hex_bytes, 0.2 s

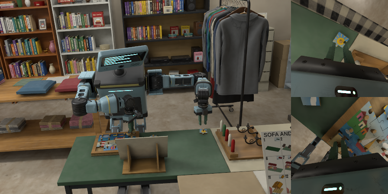R -151 896 1643, 0 100 1, -49 1 -87, 11. L 331 888 1663, 0 100 0, 98 0 19, 26. Base. Camera 962, -2 38 93, 100 6 0

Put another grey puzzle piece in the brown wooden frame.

8007FA801800800800FFF7FF82B81F800800800C42800800800
